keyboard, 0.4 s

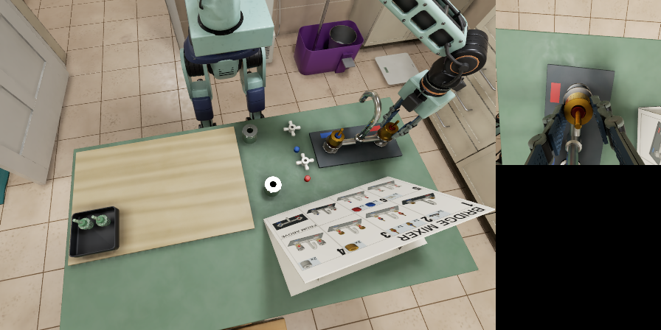R 444 664 414, 0 100 0, 50 0 -86, 39. Base. Camera 1639, 1 92 40, 100 -1 0

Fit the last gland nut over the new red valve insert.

> r1 e50 x10
